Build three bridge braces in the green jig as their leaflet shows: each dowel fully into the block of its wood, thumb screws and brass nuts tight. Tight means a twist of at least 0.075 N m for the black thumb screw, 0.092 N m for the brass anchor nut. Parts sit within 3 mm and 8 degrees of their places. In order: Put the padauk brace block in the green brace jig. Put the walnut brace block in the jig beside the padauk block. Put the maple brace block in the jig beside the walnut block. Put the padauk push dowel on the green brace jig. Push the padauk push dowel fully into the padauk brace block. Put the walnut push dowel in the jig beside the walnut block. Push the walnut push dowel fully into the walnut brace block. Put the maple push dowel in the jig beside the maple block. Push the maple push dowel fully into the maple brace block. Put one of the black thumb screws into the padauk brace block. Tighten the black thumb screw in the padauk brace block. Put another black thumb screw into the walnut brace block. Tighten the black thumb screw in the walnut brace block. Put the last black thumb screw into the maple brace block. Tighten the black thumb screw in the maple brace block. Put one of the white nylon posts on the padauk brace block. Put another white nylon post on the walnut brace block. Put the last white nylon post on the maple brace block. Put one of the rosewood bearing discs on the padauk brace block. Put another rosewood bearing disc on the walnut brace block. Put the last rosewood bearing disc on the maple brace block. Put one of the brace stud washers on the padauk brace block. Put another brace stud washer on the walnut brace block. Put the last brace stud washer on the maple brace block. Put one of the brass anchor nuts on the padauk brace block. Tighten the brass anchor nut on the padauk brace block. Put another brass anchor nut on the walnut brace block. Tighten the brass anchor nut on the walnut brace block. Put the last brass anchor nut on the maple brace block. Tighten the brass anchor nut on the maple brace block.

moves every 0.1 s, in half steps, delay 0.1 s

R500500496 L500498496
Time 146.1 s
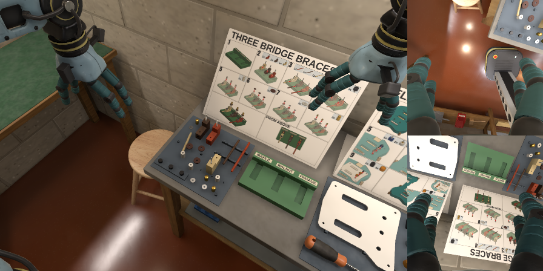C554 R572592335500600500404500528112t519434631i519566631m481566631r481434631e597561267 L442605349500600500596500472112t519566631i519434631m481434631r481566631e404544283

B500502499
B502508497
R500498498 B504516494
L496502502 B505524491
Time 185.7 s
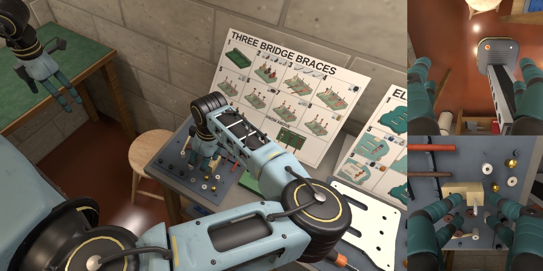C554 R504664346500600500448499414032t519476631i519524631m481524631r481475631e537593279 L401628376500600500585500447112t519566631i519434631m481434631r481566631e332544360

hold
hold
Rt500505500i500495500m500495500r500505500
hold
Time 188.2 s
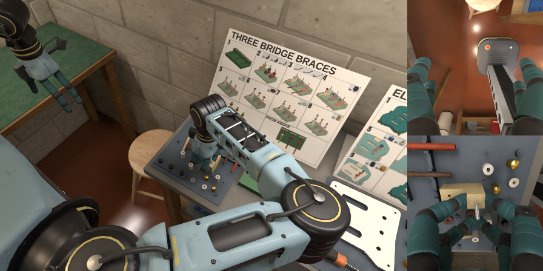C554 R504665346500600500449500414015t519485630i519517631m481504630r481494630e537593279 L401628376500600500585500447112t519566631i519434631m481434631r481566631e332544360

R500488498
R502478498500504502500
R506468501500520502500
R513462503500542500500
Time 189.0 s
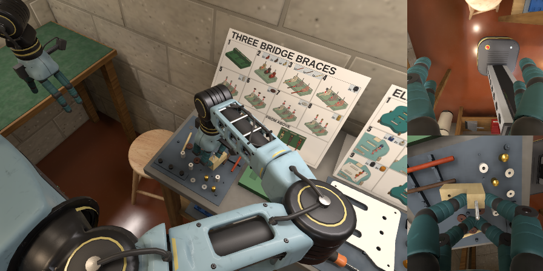C554 R507658347500600500424500434015t519485630i519517631m481504630r481494630e538591278 L401628376500600500585500447112t519566631i519434631m481434631r481566631e332544360

R547484510500608500500
R551486509500608500500
R555488507500610500500
R556490504500610500500
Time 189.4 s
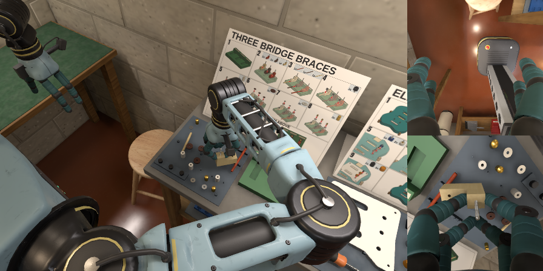C554 R515655350500600500401500489015t519485630i519517631m481504630r481494630e538590277 L401628376500600500585500447112t519566631i519434631m481434631r481566631e332544361

R558492502500610498500
R559492499500610498500i500464478e502496491
R560494495500610498500e503492487
R561496491500610500500
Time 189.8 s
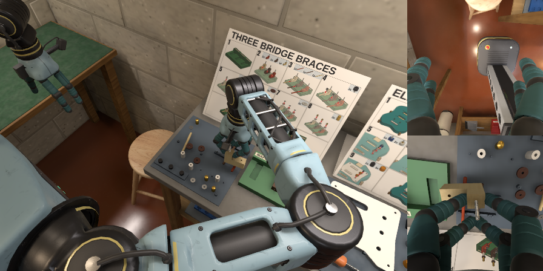C554 R524654350500600500413500550015t519485630i519517631m481504630r481494630e538590276 L401628376500600500585500447112t519566631i519434631m481434631r481566631e332544360

R562498485500610500500
R562498483500608500500
R559500479500608498500
R556502476500610498500
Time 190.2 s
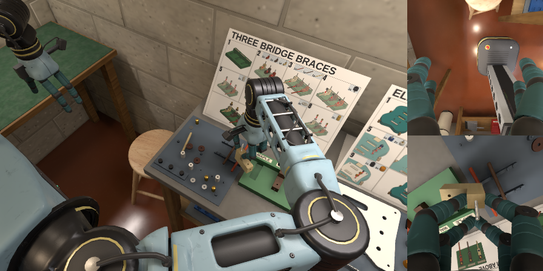C554 R535653349500600500459500591015t519485630i519517631m481504630r481494630e539590273 L401628376500600500585500447112t519566631i519434631m481434631r481566631e332544360

R554504474502608498500e504496481
R549506473502604500500
R544512474502592500500
R532518477500578500500
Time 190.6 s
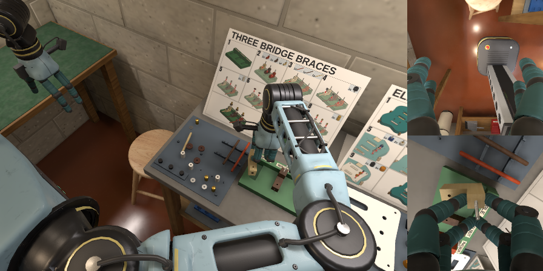C554 R544654345500600500519500598015t519485630i519517631m481504630r481494630e540589269 L401628376500600500585500447112t519566631i519434631m481434631r481566631e332544361

R521524483500552500500
R510524490500528500500t500521490i500463477
R503518495
hold
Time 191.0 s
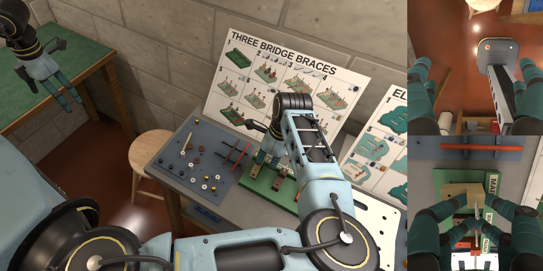C554 R548658342500600500552500586015t519485630i519517631m481504630r481494630e540591267 L401628376500600500585500447112t519566631i519434631m481434631r481566631e332544361

hold
R498500498
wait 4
R500502500500502500500
R502504502
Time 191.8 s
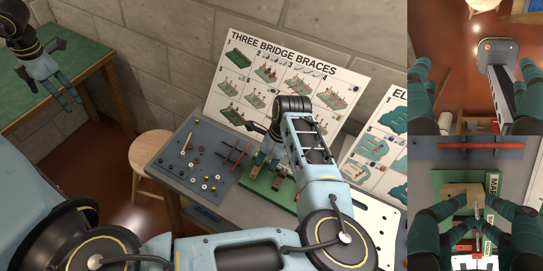C554 R549659342500600500553500585015t519485630i519517631m481504630r481494630e540591267 L401628376500600500585500447112t519566631i519434631m481434631r481566631e332544361

R502508502
R504508501500502500500
R502510502
R500510500
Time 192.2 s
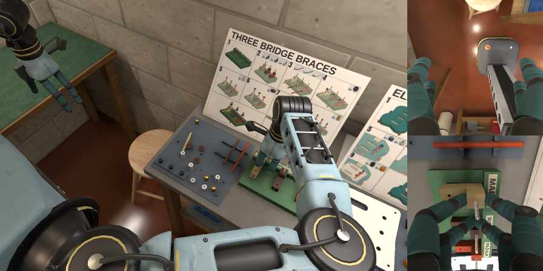C554 R549660342500600500554500584015t519485630i519517631m481504630r481494630e540592268 L401628376500600500585500447112t519566631i519434631m481434631r481566631e332544361

R500510498
R500512498
R500512498
R500512498
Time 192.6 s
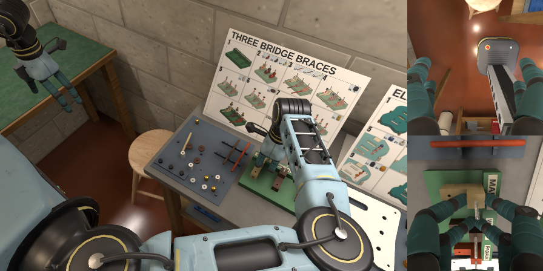C554 R549662343499600500554500584015t519485630i519517631m481504630r481494630e539592268 L401628376500600500585500447112t519566631i519434631m481434631r481566631e332544361

R500498498
hold
hold
hold
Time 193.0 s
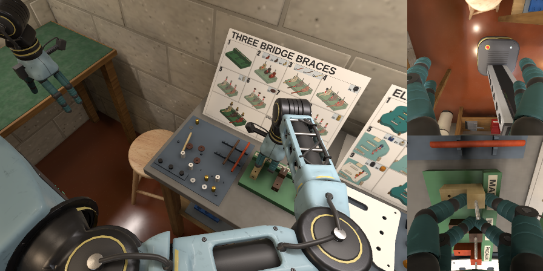C554 R549662343499600500554500584015t518485630i519517631m481504630r481494630e539592268 L401628376500600500585500447112t519566631i519434631m481434631r481566631e332544361

hold
hold
R500498498502500498500
R497494497
R497490497
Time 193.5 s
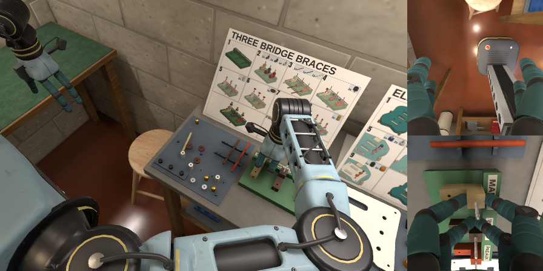C554 R549662343500600500554500584015t518485630i519517631m481504630r481494630e539592268 L401628376500600500585500447112t519566631i519434631m481434631r481566631e332544361

R497488497
R497488497
hold
R498494498t500520491i500463476
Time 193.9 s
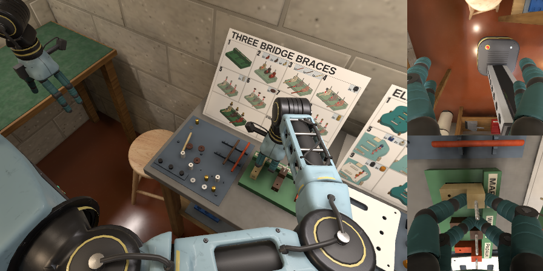C554 R549661342500600501554499584015t518485630i519517631m481504630r481494630e540592267 L401628376500600500585500447112t519566631i519434631m481434631r481566631e332544361

hold
hold
hold
R500500498
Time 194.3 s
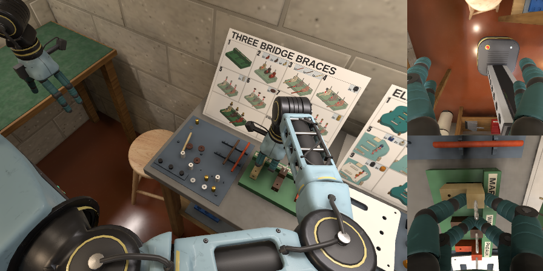C554 R549660342500600500554499584015t518485630i519516630m481504630r481494630e540592267 L401628376500600500585500447112t519566631i519434631m481434631r481566631e332544361

R500502500498500500500
R500506502
R500508502
R500510500
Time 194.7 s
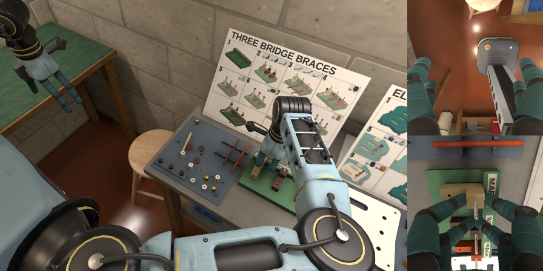C554 R549661343500600500554500584015t518485630i519516630m481504630r481494630e540592268 L401628376500600500585500447112t519566631i519434631m481434631r481566631e332544361

R500510498
R500512498
R500512498
R498510498
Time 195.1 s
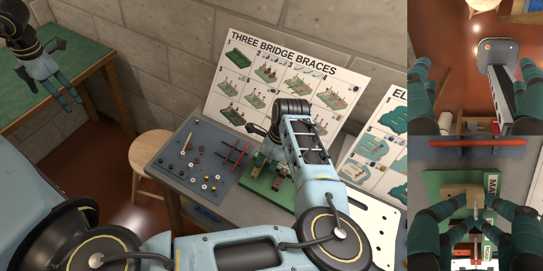C554 R549663343500600499554500584015t518485630i519516630m481504630r481494630e539593268 L401628376500600500585500447112t519566631i519434631m481434631r481566631e332544361

hold
hold
hold
R500500498
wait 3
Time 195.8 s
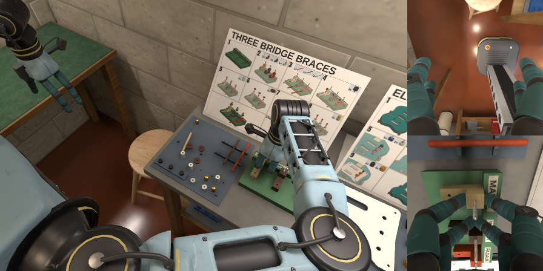C554 R549663343500600500554500584016t518484630i519516630m481504630r481494630e539593268 L401628376500600500585500447112t519566631i519434631m481434631r481566631e332544361

Rt500513495i500476488m500479487r500521488
Rt500502499i500496498m500496498r500504498
Rt500498500i500502500m500502500r500498500
Rt500497500i500504500m500504500r500496500
Rt500492500i500508500m500511500r500489500
Rt500489500i500512500m500517500r500484500
Rt500493501i500507501m500516501r500486501
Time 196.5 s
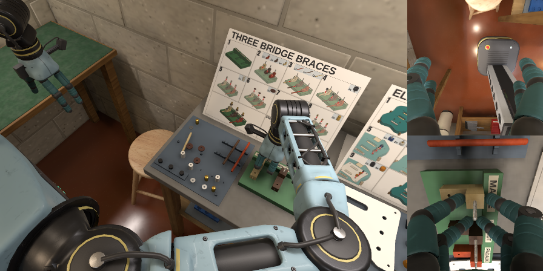C554 R549664343500600500554500584028t518478630i519522630m481511631r481487630e539593268 L401628376500600500585500447112t519566631i519434631m481434631r481566631e332544361

Rt500499501i500501501
R498494498
R500488500t500502500m500504500r500498500
R500474500502500502500m500502500
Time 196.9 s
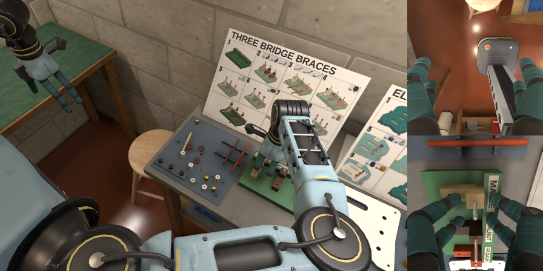C554 R549663343500600500554500584035t518474631i519526631m481524631r481476631e539593268 L401628376500600500585500447112t519566631i519434631m481434631r481566631e332544361

R500450498
R494432499500488500500
R480428502500462500500m500499500
R467438507500434500500t500502499i500497499m500496499r500503499
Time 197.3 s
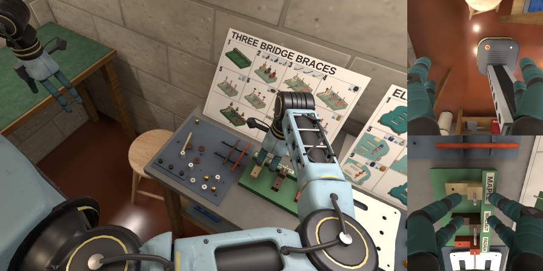C554 R549655343500600500551500586034t518475631i519525631m481526631r481475631e540591267 L401628376500600500585500447112t519566631i519434631m481434631r481566631e332544361

R457456511500412500500t500509497i500486496m500485496r500514496
R452474513498400500500t500505500i500495500m500495500r500504500e499488513
R450488513498396500500t500503501i500497501m500496501r500503501
R450498513500394500500t500502502i500499502m500498502r500501502
